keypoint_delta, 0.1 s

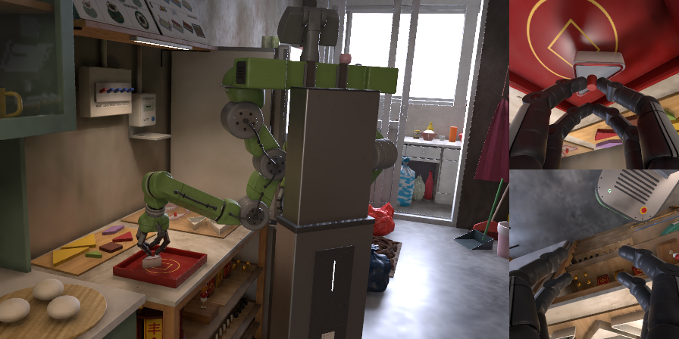R 167 507 1724, 0 100 0, -60 0 -80, 60, tips 18 -38 147, 18 37 147, -18 37 147, -18 -38 147. L -312 557 1374, -16 93 33, -89 0 -45, 8, tips 18 9 146, 18 -15 146, -18 -7 146, -18 5 146. Base. Camera 616, 1 20 98, 100 -5 0

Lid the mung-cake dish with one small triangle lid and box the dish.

R500500500502500504497500496t500500500i500500500m500500500r500500500 L500500500496500498504500502t500502499i500498499m500498500r500502500 B500500500
